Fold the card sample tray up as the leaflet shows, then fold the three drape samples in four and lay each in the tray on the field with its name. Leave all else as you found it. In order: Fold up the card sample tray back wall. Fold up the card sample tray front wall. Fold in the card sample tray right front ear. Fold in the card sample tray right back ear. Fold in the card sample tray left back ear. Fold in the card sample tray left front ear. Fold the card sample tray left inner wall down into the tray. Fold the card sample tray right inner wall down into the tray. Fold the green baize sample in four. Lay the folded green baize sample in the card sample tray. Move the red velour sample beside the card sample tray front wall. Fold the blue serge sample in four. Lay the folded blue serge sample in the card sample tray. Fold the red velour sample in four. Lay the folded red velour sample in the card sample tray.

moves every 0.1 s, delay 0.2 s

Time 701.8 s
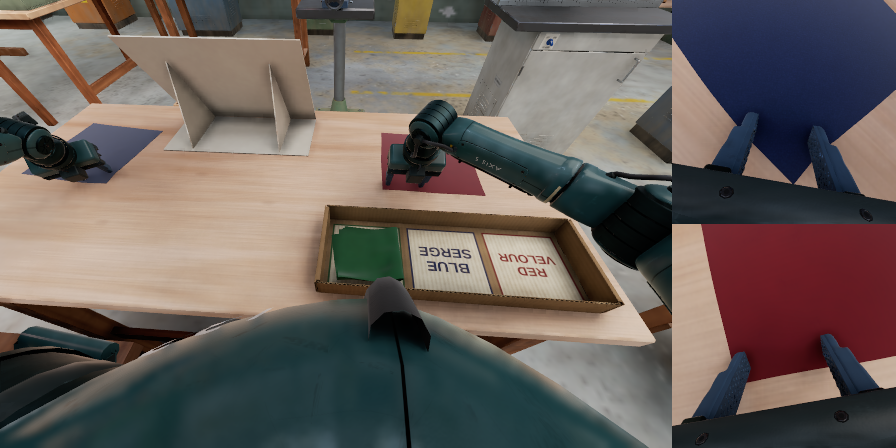C552 R542615365503593536600501491069e591562290 L343614371470580553587499550050e374545275 E510552

R484507490495500500500 L497513483494499497500
R484506490495500500500 L497513483494499497500
R483506490495500500500 L497513483494499497500
R484506490495500500500 L497513482493500497500
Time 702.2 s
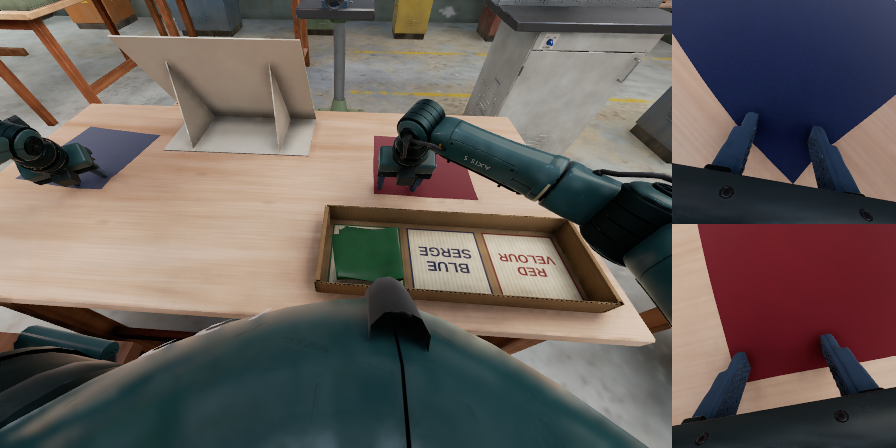C552 R536615361502595531600501491069e588563291 L343614366472582549586499550050e373544272 E510552

R484506490495500500500 L497513482493500497500
R484505490495500500500 L497513482494499497500
R484505491495500500500 L497513482494499497500
R484505491495499500500 L497512482494499497500
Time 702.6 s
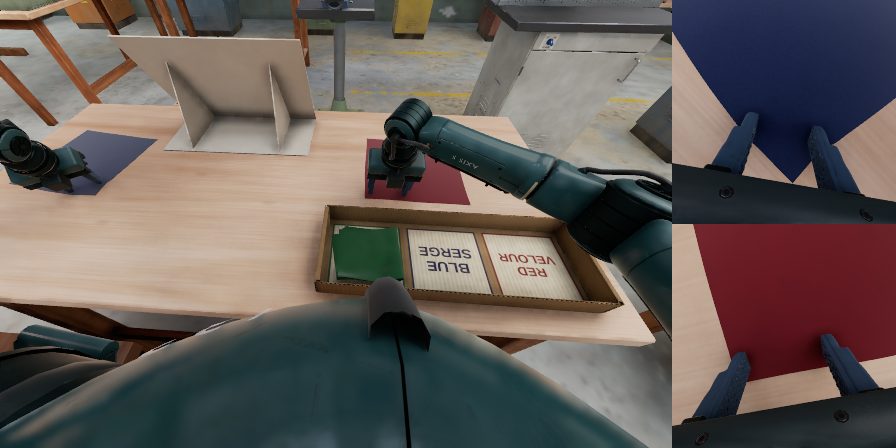C552 R530615357502597526600501491070e584563292 L343614361474585545586499550050e371544268 E510552

R485505490495499500500 L497512482493499497500
R484504490496500500500 L498512482494499497500
R484504490496500500500 L498512482494499497500
R484504491496500500500 L497511482494499497500
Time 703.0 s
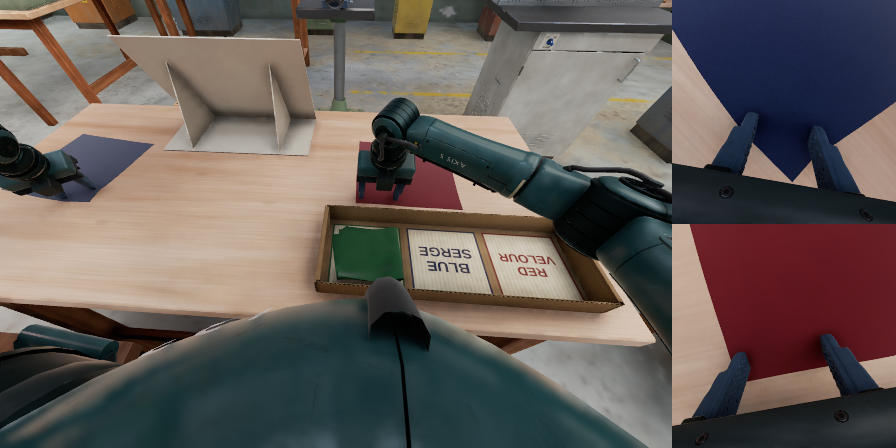C552 R524616353501598520600501491070e581563293 L342614355476588541586499551050e370543265 E510552

R484504491495500500500 L497511482494499497500
R485504491495500500500 L498511482494500497500
R485503490496500500500 L498510482494500497500
R485503490496500500500 L498510482494499497500
